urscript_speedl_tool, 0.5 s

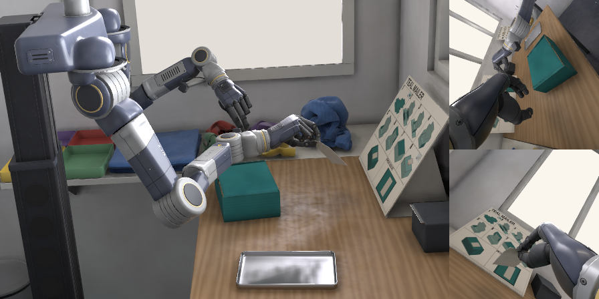R 199 633 1757, 81 55 21, 53 -84 14, 0, tips 14 38 124, 23 47 124, 6 52 125, -10 43 56, -22 42 51. L 8 651 1972, 40 92 -3, -27 15 95, 31, tips 15 -24 124, 23 -70 125, 6 -70 125, -10 -40 66, -21 -39 60. Base. Camera 810, -2 34 94, 100 6 0

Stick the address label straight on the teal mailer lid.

speedl(in_tool([0.210, -0.036, -0.050, -0.09, 0.14, -0.10]), a=5) # right
rq_move(255) # right
set_thumb([0.000, 0.000, 0.000]) # right
set_index([0.000, 0.000, 0.000]) # right
set_middle([0.000, 0.000, 0.000]) # right
set_ring([0.000, 0.000, 0.000]) # right
set_little([0.000, 0.000, 0.000]) # right
speedl(in_tool([0.000, 0.001, 0.000, 0.00, 0.00, 0.00]), a=5) # left
rq_move(172) # left
set_thumb([0.000, 0.000, 0.000]) # left
set_index([0.000, 0.000, 0.000]) # left
set_middle([0.000, 0.000, 0.000]) # left
set_ring([0.000, 0.000, 0.000]) # left
set_little([0.000, 0.000, 0.000]) # left
set_base([0.000, 0.000, 0.000])
